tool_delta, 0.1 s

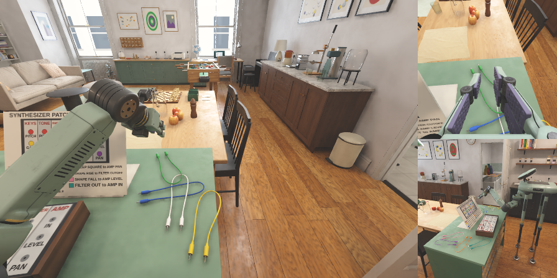R -180 277 521, 4 67 74, 100 0 -6, 24. Base. Head -1 31. Camera 490, 0 52 86, 100 0 0

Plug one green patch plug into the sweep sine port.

R498502504498498502500 B500500500
